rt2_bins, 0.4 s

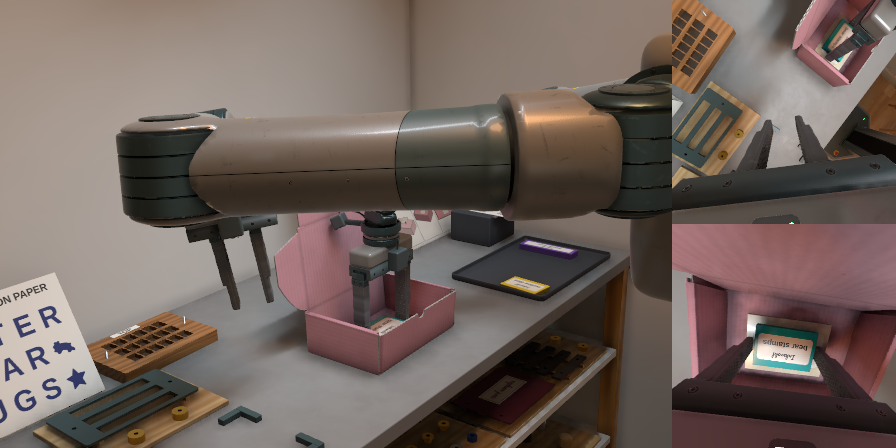R 639 -56 24, 0 0 -100, 8 -100 0, 107. L 649 235 181, 1 -21 -98, -66 -74 15, 40. Base. Camera -241 964 646, 66 -69 -30, -73 -69 -4

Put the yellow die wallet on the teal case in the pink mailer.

0 128 129 164 128 128 128 43 128 128 128 128 128 128 176 128 128 128
